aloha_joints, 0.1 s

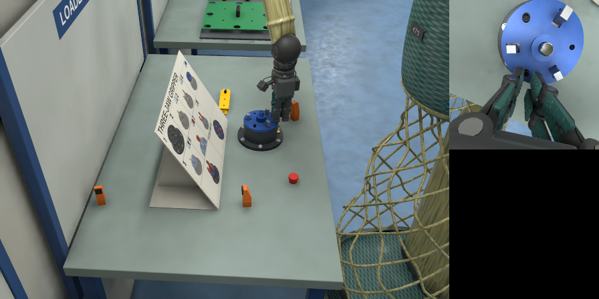R joints 117 20 16 133 60 27 112, 472 -191 88, 0 0 -100, 1 -100 0, 13. Torso joints 830. Base. Camera 822 989 944, -11 -77 -63, -99 15 0
[2.050, 0.358, 0.279, 2.319, 1.039, 0.478, 1.959, 0.12, 0.830, 0.000, 0.000, 0.000]

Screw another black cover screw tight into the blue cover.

[2.053, 0.334, 0.283, 2.300, 1.075, 0.464, 1.947, 0.10, 0.830, 0.000, 0.000, -0.001]
